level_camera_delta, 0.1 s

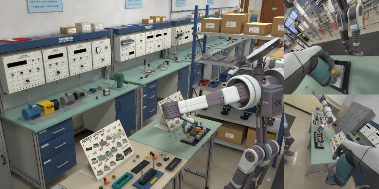R 882 784 2517, 0 100 0, -93 0 -36, 22, tips 24 29 133, 25 88 135, 9 54 92. L 398 1076 2049, 0 100 0, -100 0 -8, 37, tips 21 -29 153, 33 -86 155, 9 -86 155. Base. Camera 1169, 0 34 94, 100 0 0

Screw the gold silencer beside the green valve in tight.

R500500500500500500501t500500500i500500500m500499500 L500516500500500500501t500500500i500500500m500500500 B500500500
